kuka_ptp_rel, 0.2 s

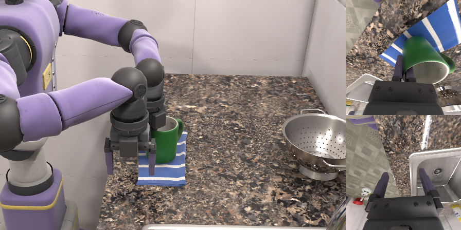R joints 103 76 -98 119 -87 91 -48, 300 -261 140, 0 0 -100, 100 1 0, 68. L joints 79 7 -87 91 75 -91 35, 326 -52 68, 1 0 -100, 74 67 0, 6. Torso joints 434. Camera 371 -963 671, 1 86 -50, 100 0 2

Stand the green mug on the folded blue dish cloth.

L: PTP_REL {A1 -0.16, A2 -0.01, A3 -0.12, A4 -0.01, A5 -0.16, A6 0.13, A7 0.03}
L: GRIP(0.0)
